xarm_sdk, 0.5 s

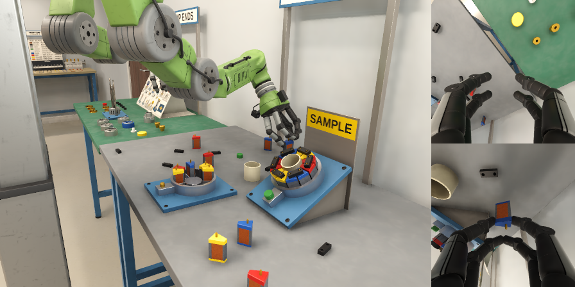R 562 -102 985, 15 -57 -80, 97 25 1, 22, tips 18 -19 146, 18 19 146, -18 5 142, -18 -5 142. L 387 459 1079, 11 -9 -99, 64 77 0, 40, tips 18 28 147, 18 -28 147, -18 -28 146, -18 28 147. Base. Camera -62 -785 1263, 46 83 -31, 88 -48 -1
right.set_servo_cartesian([562.2, -101.5, 984.6, 179.6, 36.4, 104.3])
right.set_gripper_position(147)
right.move_thumb(18.4, -18.7, 146.1)
right.move_index(18.4, 19.0, 146.3)
right.move_middle(-18.4, 5.4, 141.8)
right.move_ring(-18.4, -5.4, 142.1)
left.set_servo_cartesian([386.5, 458.8, 1079.4, -180.0, 8.0, 140.2])
left.set_gripper_position(272)
left.move_thumb(18.5, 28.2, 146.6)
left.move_index(18.4, -28.2, 146.6)
left.move_middle(-18.4, -27.9, 146.5)
left.move_ring(-18.4, 28.1, 146.9)
base.move(0.0, 0.0, 0.0)

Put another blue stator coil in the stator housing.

right.set_servo_cartesian([465.6, -40.8, 1006.2, 180.0, 37.6, 116.6])
right.set_gripper_position(47)
right.move_thumb(18.4, -2.9, 140.2)
right.move_index(18.4, -3.9, 137.4)
right.move_middle(-18.4, -2.3, 138.2)
right.move_ring(-18.4, 3.6, 138.2)
left.set_servo_cartesian([387.3, 459.2, 1078.9, -180.0, 8.0, 140.2])
left.set_gripper_position(271)
left.move_index(18.4, -28.3, 146.5)
left.move_middle(-18.4, -28.1, 146.4)
left.move_ring(-18.4, 27.3, 146.8)
base.move(0.1, -0.1, 0.0)
